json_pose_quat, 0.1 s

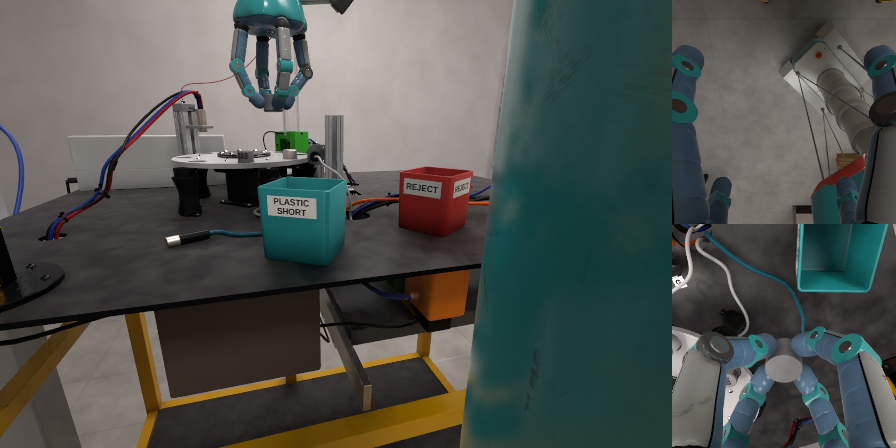R 406 -416 180, 4 0 -100, 51 86 2, 20, tips 0 -17 122, 17 0 122, 0 17 122, -17 0 122. L 419 -8 248, 0 0 -100, 0 -100 0, 126, tips 0 73 123, 73 0 123, 0 -73 123, -73 0 123. Camera 123 -81 149, 48 -83 -30, -87 -50 0
{"right": {"position": [0.406, -0.416, 0.180], "rotation": [0.020, 0.265, 0.964, 0.007], "gripper": 0.020, "thumb": [0.000, -0.017, 0.122], "index": [0.017, 0.000, 0.122], "middle": [0.000, 0.017, 0.122], "ring": [-0.017, 0.000, 0.122]}, "left": {"position": [0.419, -0.008, 0.248], "rotation": [0.000, 1.000, 0.000, 0.000], "gripper": 0.126, "thumb": [0.000, 0.073, 0.123], "index": [0.073, 0.000, 0.123], "middle": [0.000, -0.073, 0.123], "ring": [-0.073, 0.000, 0.123]}}

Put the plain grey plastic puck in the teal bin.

{"right": {"position": [0.385, -0.404, 0.174], "rotation": [0.013, 0.265, 0.964, 0.007], "gripper": 0.005, "thumb": [0.000, -0.006, 0.117], "index": [0.002, 0.000, 0.115], "middle": [0.000, 0.002, 0.115], "ring": [-0.002, 0.000, 0.115]}, "left": {"position": [0.419, -0.007, 0.248]}}
